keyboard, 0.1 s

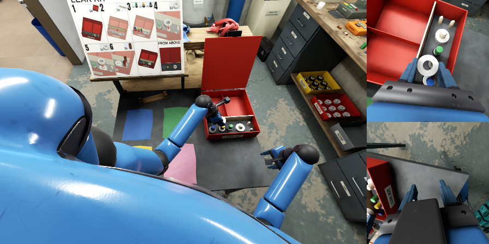R 421 747 211, -9 98 19, 39 20 -90, 59. L 207 720 427, 53 84 12, 21 1 -98, 51. Base. Head 26 60. Camera 825, 0 87 50, 100 0 0

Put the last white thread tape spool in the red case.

L> d19 s3 e2 x11
